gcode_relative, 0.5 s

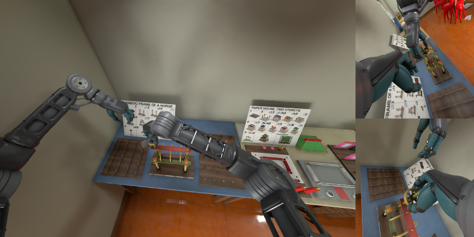R 526 160 342, -4 1 -100, 71 71 -2, 47, tips 15 16 124, 24 77 126, 6 79 125, -11 42 58. L 580 306 402, 1 0 -100, -10 100 0, 34, tips 15 -22 124, 24 -72 126, 7 -72 125, -10 -40 66. Base. Camera 237 7 855, 64 6 -76, 9 -100 0

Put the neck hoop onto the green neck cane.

T1 G91 G1 X0.1 Y0.1 Z-12.4 A0.0 B0.0 C0.0 S31.9
